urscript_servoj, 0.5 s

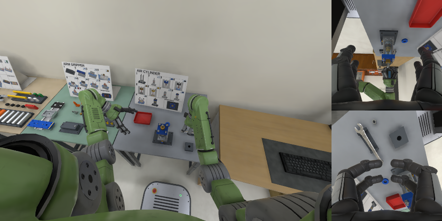R joints -16 -3 39 79 114 155 -23, 478 -86 152, 0 0 -100, -89 46 0, 15, tips 18 -15 130, 18 15 130, -18 16 131, -18 -16 131. L joints 34 -11 75 35 142 165 -97, 449 281 202, 0 -65 -76, 100 0 0, 126, tips 18 74 147, 18 -74 147, -18 -74 147, -18 74 147. Torso joints 823. Base. Camera 106 12 840, 58 8 -81, 14 -99 0
servoj([-0.2737, -0.0481, 0.6764, 1.3849, 1.9945, 2.6966, -0.3976]) # right
rq_move(226) # right
set_thumb([0.018, -0.015, 0.130]) # right
set_index([0.018, 0.015, 0.130]) # right
set_middle([-0.018, 0.016, 0.131]) # right
set_ring([-0.018, -0.016, 0.131]) # right
servoj([0.5859, -0.1933, 1.3063, 0.6166, 2.4810, 2.8815, -1.6843]) # left
rq_move(0) # left
set_thumb([0.018, 0.074, 0.147]) # left
set_index([0.018, -0.074, 0.147]) # left
set_middle([-0.018, -0.074, 0.147]) # left
set_ring([-0.018, 0.074, 0.147]) # left
set_torso([0.823])
set_base([0.000, 0.000, 0.0000])

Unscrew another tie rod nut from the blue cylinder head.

servoj([-0.3726, -0.0148, 0.7916, 1.2436, 1.9844, 2.7089, -0.6975]) # right
rq_move(225) # right
set_thumb([0.018, -0.016, 0.130]) # right
set_index([0.018, 0.016, 0.130]) # right
set_base([0.000, 0.000, 0.0002])
